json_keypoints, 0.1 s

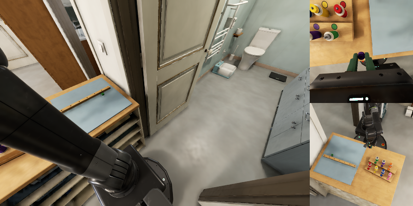R 440 163 165, 0 -1 -100, -5 -100 1, 19. Base. Head -45 48. Camera -114 -55 576, 47 -47 -74, -71 -71 0
{"arm": {"points": [440.2, 163.5, 285.1, 440.9, 182.2, 164.9, 439.0, 143.0, 165.2]}, "base": [0.0, 0.0, 0.000], "head": [-0.787, 0.839]}

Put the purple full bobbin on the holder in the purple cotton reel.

{"arm": {"points": [463.1, 212.9, 288.5, 463.7, 222.9, 168.5, 462.7, 202.5, 168.5]}, "base": [-0.1, 0.0, 0.000]}
